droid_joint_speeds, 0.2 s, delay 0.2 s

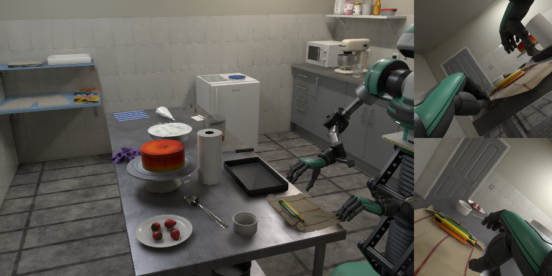R joints 27 33 -59 106 -29 -55 76, 528 -58 925, 56 5 -83, 83 7 56, 80, tips 15 -1 124, 21 94 126, 4 94 125, -12 95 121, -27 93 108. L joints -20 -2 -7 98 -20 16 15, 459 109 864, 80 -16 -58, -57 11 -82, 0, tips 14 -45 124, 21 -51 126, 3 -50 126, -12 -47 122, -28 -49 109. Torso joints 355. Base. Camera 1301 1046 1594, -31 -89 -34, -94 33 -1

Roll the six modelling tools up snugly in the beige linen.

[-0.40, 0.08, -0.07, -0.07, -1.24, 0.03, 0.83, 0.17, 0.000, 0.000, 0.000, 0.000, 0.000, 0.000, 0.000, 0.000, 0.000, 0.000, 0.000, 0.000, 0.000, 0.000, 0.000, 0.00, 0.00, 0.00, 0.00, 0.00, 0.00, 0.00, 1.00, 0.000, 0.000, 0.000, 0.000, 0.000, 0.000, 0.000, 0.000, 0.000, 0.000, 0.000, 0.000, 0.000, 0.000, 0.000, 0.000, 0.000, 0.000, 0.00]
